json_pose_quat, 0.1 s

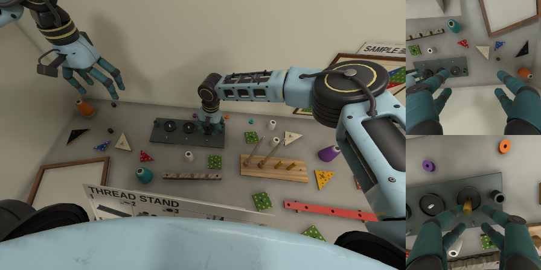R 489 12 65, 0 0 -100, -16 -99 0, 28, tips 19 -23 131, 19 22 131, -19 22 131, -19 -22 131. L 435 317 312, 0 0 -100, 13 99 0, 80, tips 18 48 131, 19 -48 131, -19 -49 131, -19 48 131. Base. Head 5 59. Camera 122 8 622, 51 4 -86, 9 -100 0
{"right": {"position": [0.489, 0.012, 0.065], "rotation": [0.000, 0.997, -0.082, 0.001], "gripper": 0.028, "thumb": [0.019, -0.023, 0.131], "index": [0.019, 0.022, 0.131], "middle": [-0.019, 0.022, 0.131], "ring": [-0.019, -0.022, 0.131]}, "left": {"position": [0.435, 0.317, 0.312], "rotation": [0.001, 0.063, 0.998, -0.002], "gripper": 0.080, "thumb": [0.018, 0.048, 0.131], "index": [0.019, -0.048, 0.131], "middle": [-0.019, -0.049, 0.131], "ring": [-0.019, 0.048, 0.131]}, "base": [0.000, 0.000, 0.000], "head": [0.085, 1.028]}

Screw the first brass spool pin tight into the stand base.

{"right": {"position": [0.490, 0.013, 0.066], "gripper": 0.027, "thumb": [0.018, -0.021, 0.131]}, "left": {"position": [0.434, 0.317, 0.313], "rotation": [0.001, 0.063, 0.998, -0.001], "gripper": 0.081, "middle": [-0.019, -0.048, 0.131]}}
